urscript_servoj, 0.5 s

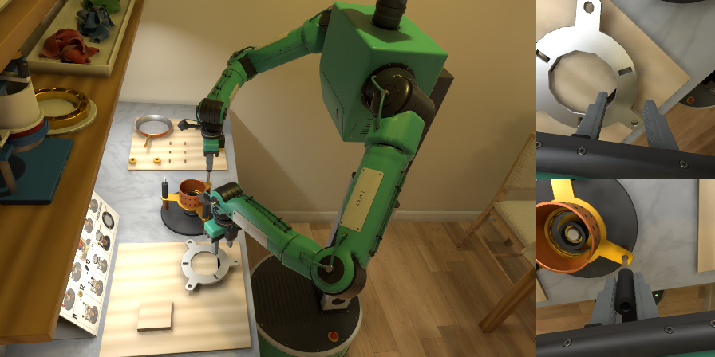R joints 48 28 -74 105 53 -94 71, 481 -72 163, 0 0 -100, 0 -100 0, 19. L joints 32 44 -67 107 46 -82 -3, 450 214 73, 0 0 -100, -87 -50 0, 42. Torso joints 901. Base. Camera 562 965 1015, -21 -73 -65, -98 15 14
servoj([0.8394, 0.4811, -1.2998, 1.8411, 0.9244, -1.6343, 1.2468]) # right
rq_move(210) # right
servoj([0.5581, 0.7640, -1.1649, 1.8599, 0.8093, -1.4236, -0.0510]) # left
rq_move(157) # left
set_torso([0.901])
set_base([0.000, 0.000, 0.0000])

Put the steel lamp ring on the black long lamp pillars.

servoj([0.8024, 0.4725, -1.3204, 1.7865, 0.8805, -1.5782, 1.2219]) # right
rq_move(224) # right
servoj([0.5302, 0.7365, -1.1815, 1.7855, 0.7750, -1.3621, -0.0737]) # left
